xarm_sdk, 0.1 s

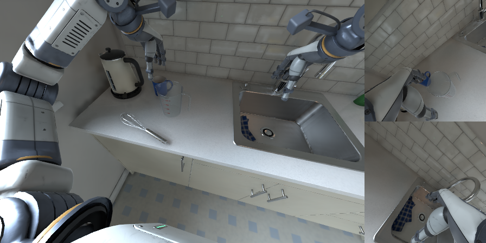R 514 -199 1157, 0 0 -100, 100 0 0, 96, tips 15 -12 123, 21 106 124, 4 106 125, -13 107 122, -28 104 102. L 482 202 1177, 0 0 -100, -100 1 0, 85, tips 15 4 124, 21 -95 125, 4 -97 125, -12 -97 122, -28 -98 106. Head 14 50. Camera 114 19 1379, 62 16 -77, 25 -97 0
right.set_servo_cartesian([514.1, -199.0, 1156.8, -180.0, 0.0, 90.0])
right.set_gripper_position(850)
right.move_thumb(14.9, -12.0, 123.1)
right.move_index(21.1, 105.6, 124.2)
right.move_middle(3.9, 106.3, 125.3)
right.move_ring(-12.6, 106.7, 121.6)
right.move_little(-28.2, 104.3, 102.2)
left.set_servo_cartesian([482.3, 201.9, 1176.8, -180.0, 0.0, -90.8])
left.set_gripper_position(751)
left.move_thumb(15.2, 3.6, 124.2)
left.move_index(21.0, -95.3, 125.4)
left.move_middle(4.0, -97.1, 125.3)
left.move_ring(-12.5, -97.4, 121.7)
left.move_little(-28.3, -98.3, 105.6)
head.move(14.3, 50.4)

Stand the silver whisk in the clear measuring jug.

right.set_servo_cartesian([514.1, -198.8, 1157.0, -180.0, 0.0, 90.0])
left.set_servo_cartesian([452.7, 204.6, 1151.8, -180.0, 0.0, -93.8])
left.set_gripper_position(569)
left.move_thumb(15.2, -9.4, 124.2)
left.move_index(21.0, -83.3, 125.4)
left.move_middle(4.0, -85.1, 125.3)
left.move_ring(-12.5, -85.4, 121.7)
left.move_little(-27.3, -88.3, 109.5)
